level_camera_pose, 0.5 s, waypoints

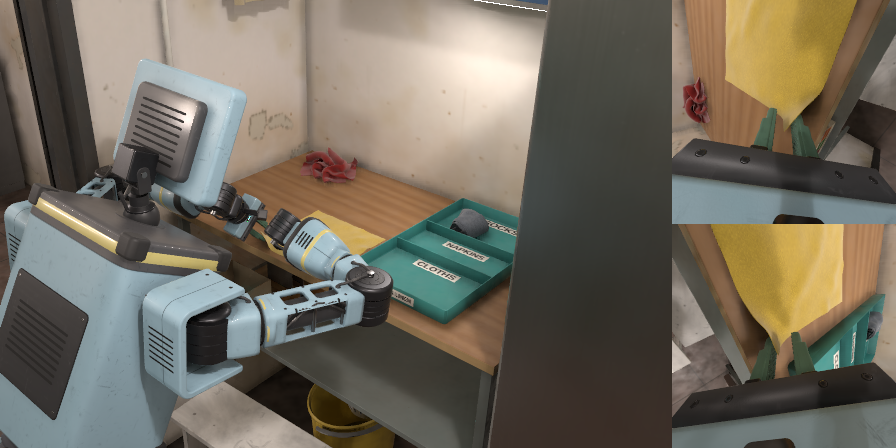R -24 940 1552, 45 74 50, 49 -68 55, 22. L -194 939 1703, 45 74 51, -49 67 -55, 22. Base. Camera 969, 0 47 88, 100 0 0
R494735638545574550549432555022 L451735676545574551451567445022 B500500500

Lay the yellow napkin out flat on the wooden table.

R490733633539581544554441560029 L446733671539581544446559440028 B500499500
